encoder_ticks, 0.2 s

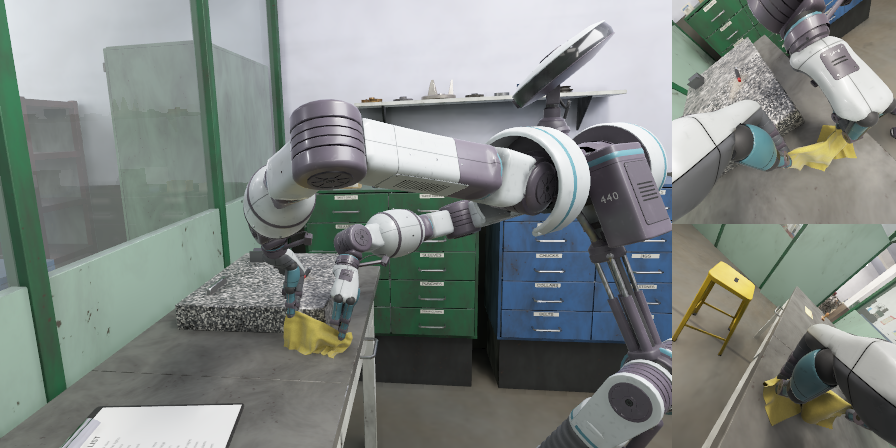R joints 91 -7 -90 87 94 -53 -52, 413 438 892, 4 21 -98, -70 70 13, 0, tips 21 47 154, 26 66 156, 9 56 79. L joints 29 104 -27 113 112 -45 -39, 504 528 949, -16 16 -97, -66 71 22, 0, tips 22 -53 154, 24 -73 156, 9 -56 79. Torso joints 473. Camera -532 1104 1401, 80 -56 -19, -58 -81 -4
3089,1971,1025,3043,3112,1442,1456,0,21,47,154,26,66,156,9,56,79,2373,3229,1740,3333,3321,1540,1604,0,22,-53,154,24,-73,156,9,-56,79,473

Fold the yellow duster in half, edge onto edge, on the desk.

3065,1992,1049,3039,3149,1435,1399,0,22,61,149,27,51,150,9,55,79,2321,3189,1824,3331,3247,1490,1668,0,22,-68,149,26,-56,151,9,-56,78,473
